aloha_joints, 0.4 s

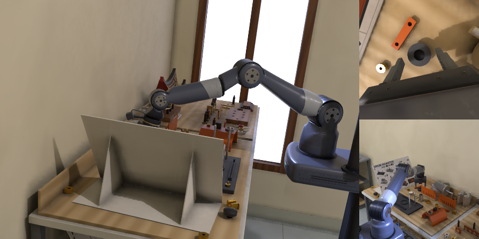R joints -24 73 31 7 60 -24, 711 311 55, 21 20 -96, 70 -71 0, 76. Torso joints 473. Base. Camera 321 1685 634, 17 -94 -28, -97 -21 9
[-0.412, 1.278, 0.540, 0.122, 1.048, -0.415, 0.69, 0.473, 0.000, 0.000, 0.000]

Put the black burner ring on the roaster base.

[-0.417, 1.319, 0.509, 0.119, 1.032, -0.411, 0.69, 0.473, 0.000, 0.000, 0.000]
